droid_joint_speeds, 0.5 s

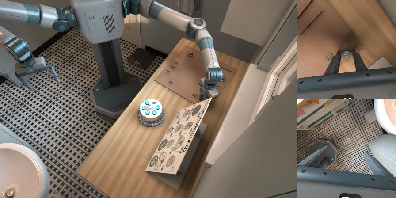R joints -16 125 19 122 -61 72 -141, 447 -404 251, 0 0 -100, 0 -100 0, 128. L joints 84 44 -89 61 -92 84 -72, 732 448 31, 0 -1 -100, 100 2 0, 39. Torso joints 686. Base. Camera 1245 -96 1088, -52 18 -84, 35 94 -1

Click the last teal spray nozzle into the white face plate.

[0.00, 0.00, 0.00, 0.00, 0.00, 0.00, 0.00, 0.00, 0.00, 0.01, 0.00, 0.02, -0.01, -0.01, 0.01, 0.90, 0.000, 0.000, 0.000, 0.000]
